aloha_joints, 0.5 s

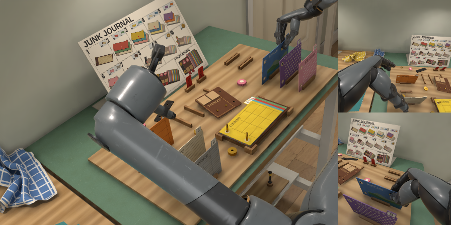R joints 69 128 -96 131 -62 16 -165, 432 -298 903, 8 46 -88, 98 -18 0, 0, tips 17 39 123, 24 50 125, 6 51 124, -13 51 121. L joints 11 74 25 91 -82 87 -154, 503 377 1087, -2 -61 -79, -98 -12 12, 96, tips 17 13 122, 29 -106 123, 6 -107 125, -18 -107 121. Torso joints 554. Base. Camera 58 865 1581, 49 -63 -61, -84 -52 -14
[0.190, 1.290, 0.433, 1.581, -1.425, 1.517, -2.694, 1.00, 0.017, 0.013, 0.122, 0.029, -0.106, 0.123, 0.006, -0.107, 0.125, -0.018, -0.107, 0.121, 1.196, 2.237, -1.684, 2.279, -1.080, 0.281, -2.883, 0.00, 0.017, 0.039, 0.123, 0.024, 0.050, 0.125, 0.006, 0.051, 0.124, -0.013, 0.051, 0.121, 0.554, 0.000, 0.000, 0.000]

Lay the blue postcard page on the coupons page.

[0.189, 1.290, 0.435, 1.581, -1.425, 1.517, -2.694, 1.00, 0.017, 0.013, 0.122, 0.029, -0.106, 0.123, 0.006, -0.107, 0.125, -0.018, -0.107, 0.121, 1.218, 2.282, -1.631, 2.293, -1.057, 0.351, -2.866, 0.00, 0.023, 0.076, 0.102, 0.022, 0.026, 0.113, 0.006, 0.039, 0.118, -0.012, 0.045, 0.119, 0.554, 0.000, 0.000, 0.000]
